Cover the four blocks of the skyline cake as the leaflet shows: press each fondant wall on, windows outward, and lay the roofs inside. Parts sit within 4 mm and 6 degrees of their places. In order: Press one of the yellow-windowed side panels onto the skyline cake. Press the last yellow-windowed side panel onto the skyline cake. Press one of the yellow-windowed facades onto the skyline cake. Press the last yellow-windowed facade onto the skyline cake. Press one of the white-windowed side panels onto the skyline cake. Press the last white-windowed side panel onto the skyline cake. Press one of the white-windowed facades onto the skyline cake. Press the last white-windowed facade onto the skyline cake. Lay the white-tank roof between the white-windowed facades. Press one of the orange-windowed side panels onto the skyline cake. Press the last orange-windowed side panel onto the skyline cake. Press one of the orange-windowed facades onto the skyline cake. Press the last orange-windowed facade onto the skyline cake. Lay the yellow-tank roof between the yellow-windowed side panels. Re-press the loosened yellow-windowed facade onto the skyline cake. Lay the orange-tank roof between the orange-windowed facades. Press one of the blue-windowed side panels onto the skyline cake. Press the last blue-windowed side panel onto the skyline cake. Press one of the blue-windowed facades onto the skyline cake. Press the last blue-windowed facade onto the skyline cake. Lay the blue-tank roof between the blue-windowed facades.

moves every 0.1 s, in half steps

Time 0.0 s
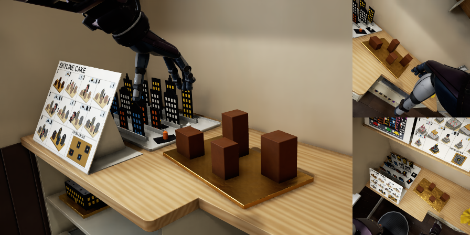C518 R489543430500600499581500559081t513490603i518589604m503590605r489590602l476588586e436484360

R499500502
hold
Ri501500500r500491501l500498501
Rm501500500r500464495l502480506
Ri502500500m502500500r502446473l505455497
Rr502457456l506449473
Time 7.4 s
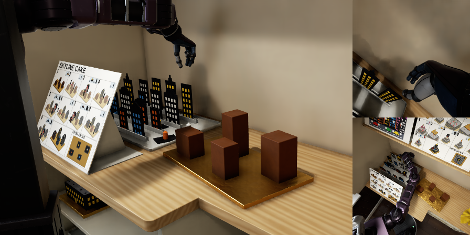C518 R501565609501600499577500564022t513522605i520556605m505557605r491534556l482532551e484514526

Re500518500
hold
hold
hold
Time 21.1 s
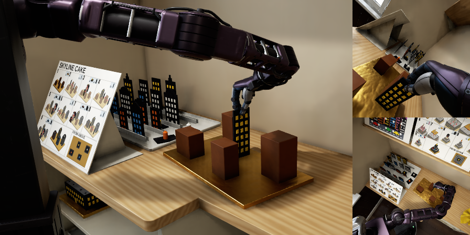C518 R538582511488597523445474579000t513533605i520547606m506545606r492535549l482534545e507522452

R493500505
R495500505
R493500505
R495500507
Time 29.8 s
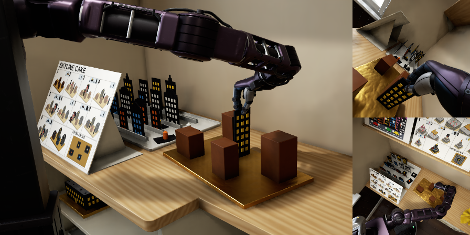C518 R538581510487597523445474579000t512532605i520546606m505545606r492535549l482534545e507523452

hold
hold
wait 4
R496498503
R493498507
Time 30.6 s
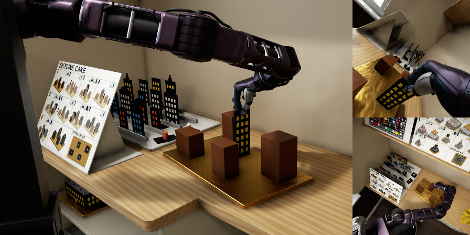C518 R538582511487597523445474579000t512532605i520546606m505545606r492535549l482534545e507523452

R493498509
R493498509
R493498507
hold
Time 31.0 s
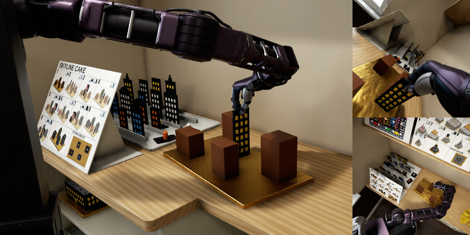C518 R538582512487597523445474579001t512532605i520545605m505544605r492535549l482534545e507523452

R493498505
R493498507
hold
Rt501509498
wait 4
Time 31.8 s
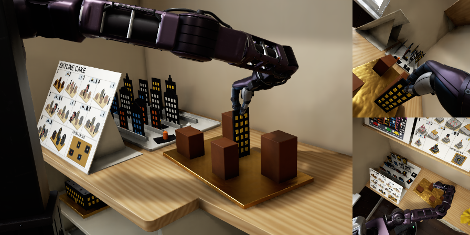C518 R538581512487597523445474579001t512530606i520544605m505543605r492535549l482534545e507523452

hold
R498500500
R500498496
R501498494
R501496494
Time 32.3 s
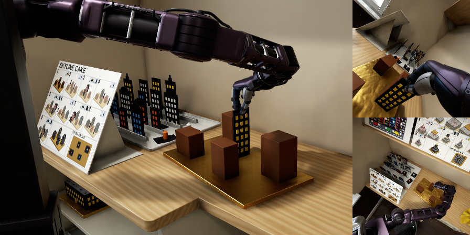C518 R538581512487597523445474579001t513532606i520545605m505544606r492535549l482534545e507523452

R500490496500500498500
R498482498
R496484500
hold
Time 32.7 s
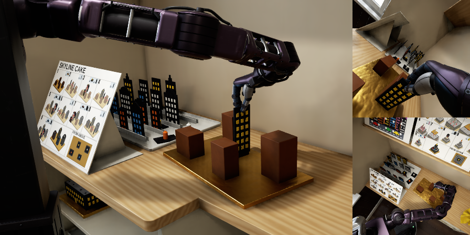C518 R538579511488597523445474579001t513532606i520545605m505544606r492535549l482534545e507522451

R498502502
R498508502
R496508502
R496508502
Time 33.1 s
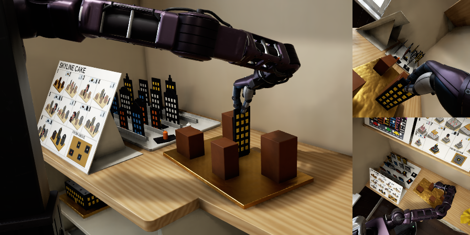C518 R538580511488597523445474579001t513532606i520545605m505544606r492535549l482534545e507522451

R496506502
R496506502
hold
hold
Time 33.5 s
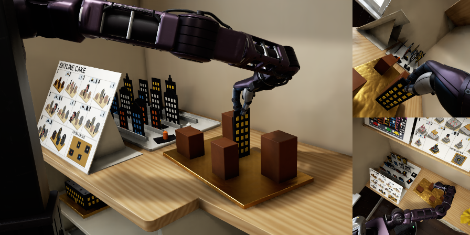C518 R538582511488597523445474579001t513532606i520545605m505544606r492535549l482534545e507523452

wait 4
R498496500
R498492500500500498500
hold
R496494502
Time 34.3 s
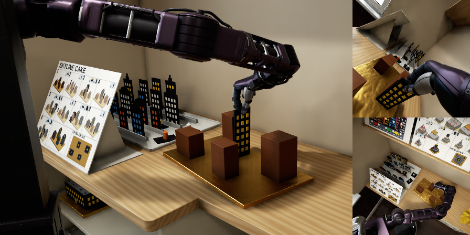C518 R539581511488597523445475579001t513532606i520545605m505544606r492535549l482534545e507523451

hold
R496500502
R498504502
R498504502
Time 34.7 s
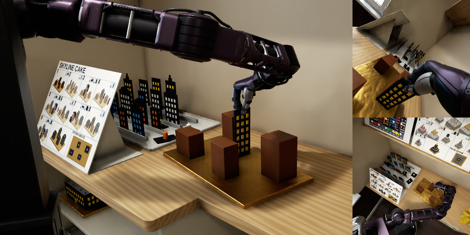C518 R539581511488597523445475579001t513532606i520545605m505544606r492535549l482534545e507523451

hold
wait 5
R496496500
R496492500
R496492500
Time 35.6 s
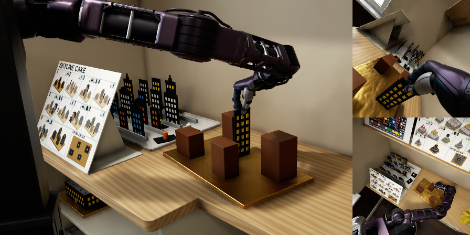C518 R539581511488597523445475579001t513532606i520545605m505544606r492535549l482534545e507523451

R496494500
hold
R496500500
R498504502
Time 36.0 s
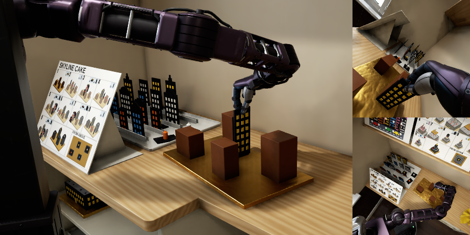C518 R538581510488597523444475579001t513532606i520545605m505544606r492535549l482534545e507523451

R498504502
hold
R496500502
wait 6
R493498505
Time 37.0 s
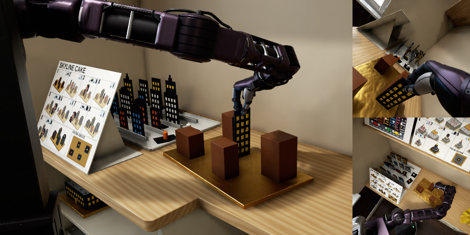C518 R538581511488597523445475579001t513532606i520545605m505544606r492535549l482534545e507523451

R491498509
R491500509
R493500507
R495498505
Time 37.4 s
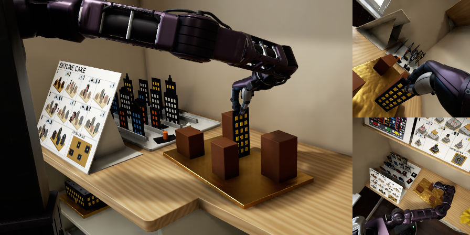C518 R538582512488597523444475579001t513531606i520545605m505544606r492535549l482534545e507523451

R495496505
R495498507
R493498507
hold
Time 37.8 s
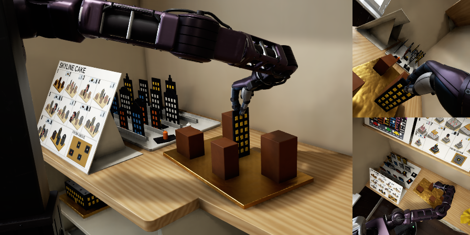C518 R537581512489597523445475579001t513530606i520545605m505543605r492535549l482534545e507523451

Rt499510497i500499499m500497498
hold
R495498505
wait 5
R498498502
R500498498e500496504
R500496496e502496504
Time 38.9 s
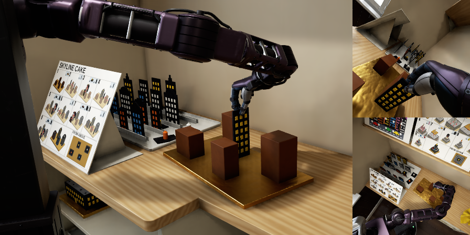C518 R538582512488597523445475579001t513531606i520545605m506544605r492535549l482534545e507523451

R500494496e500496502
R498488496e502494500
R498484498
R496484500
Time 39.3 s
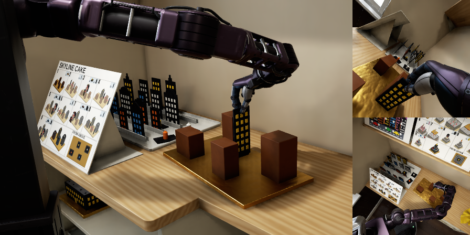C518 R538580511488597523444475579001t512532605i520546605m506544605r492535549l482534545e507521451

hold
R498502502
R498508502
R498510502
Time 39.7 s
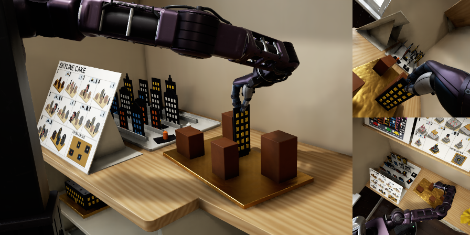C518 R538579511488597523445475579001t512532605i520546605m506544605r492535549l482534545e507521451

R498508500
R498506500
R496504502t501509497
hold
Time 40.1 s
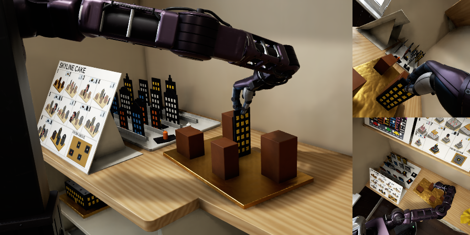C518 R538581511488597523445475579001t513532605i520546605m506545605r492535549l482534545e507522451

hold
hold
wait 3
R498496500500500502500
R498492500498500504500
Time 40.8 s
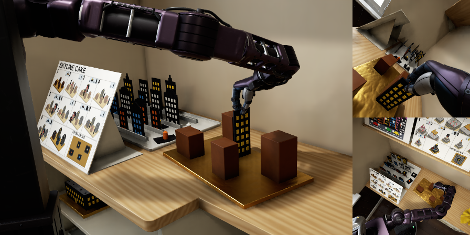C518 R538581511488597523445474579001t513532605i520546605m506545605r492535549l482534545e507522451

R498492502
R496492502
R496498502
R496502502
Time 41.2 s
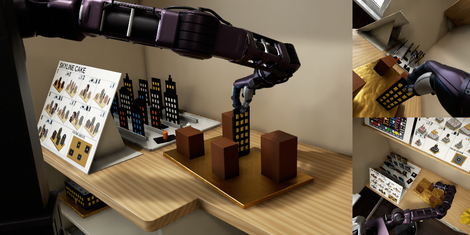C518 R538580511487597522445474579001t513532605i520546605m506545605r492535549l482534545e508522452

R498506502
R498504502
hold
hold
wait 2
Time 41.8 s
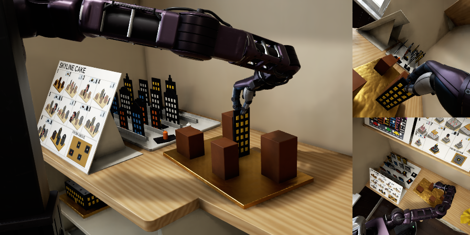C518 R538581511487597522445474579001t513532605i520546605m506545605r492535549l482534545e508522452

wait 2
R496496502
R496492502502500498500
R496492500
R498492500
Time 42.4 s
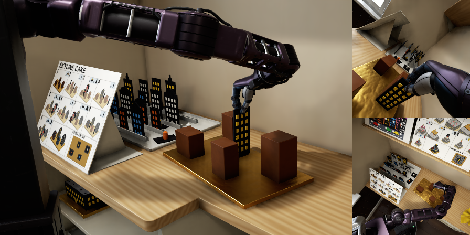C518 R538580511487597523445474579001t513532605i520546605m506545605r492535549l482534545e507522452

R498498500
R498504502
R496506502
R496504502
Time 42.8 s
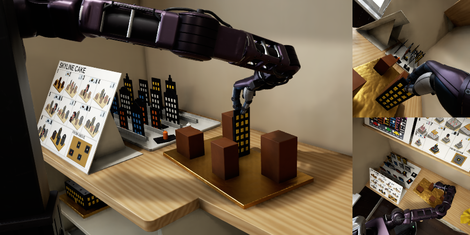C518 R538581511487597523445474579001t513532605i520546605m506545605r492535549l482534545e507522452

hold
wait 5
R496498503
R495498505
R495498507
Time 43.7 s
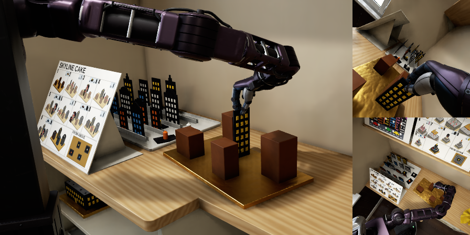C518 R538581511487597523445474579001t513532605i520546605m506545606r492535549l482534545e507523452

R493498507
hold
R493500505
R493500505
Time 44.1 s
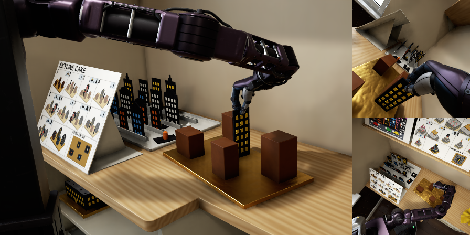C518 R538581512487597523445474579001t513532605i520546605m506544605r492535549l482534545e507523452

R493500507
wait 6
R496500502
R498498498
R498498496
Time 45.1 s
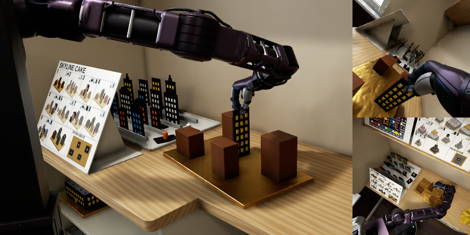C518 R538581512487597523445474579001t513531605i520546605m506544605r492535549l482534545e507523452

R498498496
R498490496
R496482498
R496482500
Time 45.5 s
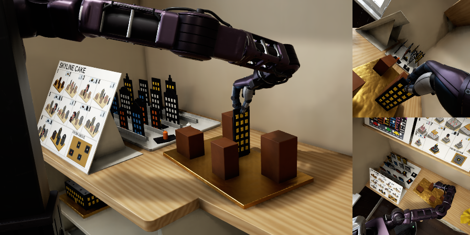C518 R538581511487597523445474579001t513532605i520546605m506545605r492535549l482534545e507522451

hold
R498500502
R498508502
R498510502
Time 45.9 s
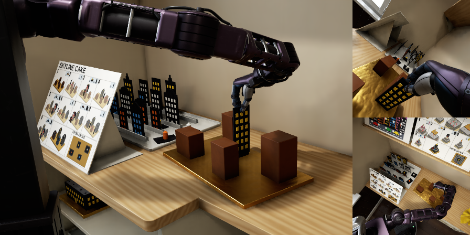C518 R538580511487597523445474579001t513532605i520546605m506545605r492535549l482534545e507522451

R496508502
R496506500
R496504500
R498502502
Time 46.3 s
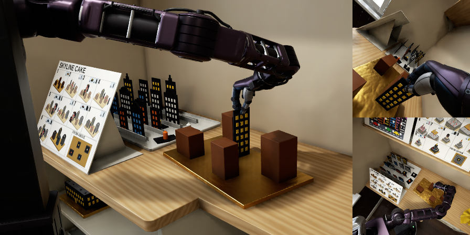C518 R538581511487597523445474579001t513532605i520546605m506545605r492535549l482534545e507523452

hold
hold
hold
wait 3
R496496500500500498500
